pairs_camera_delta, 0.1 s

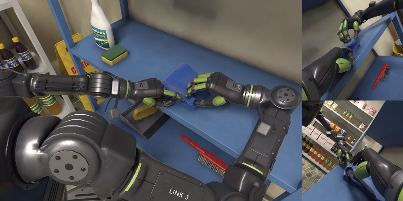R 127 -7 589, -62 26 74, -66 -68 -31, 23, tips 15 28 124, 21 66 125, 4 65 125, -13 66 121, -28 68 109. L 46 18 661, 52 50 69, -83 47 29, 0, tips 32 -78 94, 29 -110 121, 5 -40 64, -10 -38 58, -22 -37 55. Camera 938, -5 -67 -74

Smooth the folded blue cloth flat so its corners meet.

R: position x=+18 y=+1 z=-8 rotation rx=-0.7 ry=+1.4 rz=-0.5 grip=-1 thumb thumb_x=+0 thumb_y=+0 thumb_z=+0 index index_x=+0 index_y=+0 index_z=+0 middle middle_x=+0 middle_y=+0 middle_z=+0 ring ring_x=+0 ring_y=-1 ring_z=+0 little little_x=+0 little_y=+0 little_z=+0 | L: position x=+0 y=+1 z=+1 rotation rx=+0.0 ry=-0.2 rz=+0.2 thumb thumb_x=+0 thumb_y=+0 thumb_z=+0 index index_x=+0 index_y=+3 index_z=+1 middle middle_x=+0 middle_y=+0 middle_z=+1 ring ring_x=+0 ring_y=+0 ring_z=+0 little little_x=-1 little_y=+0 little_z=+0
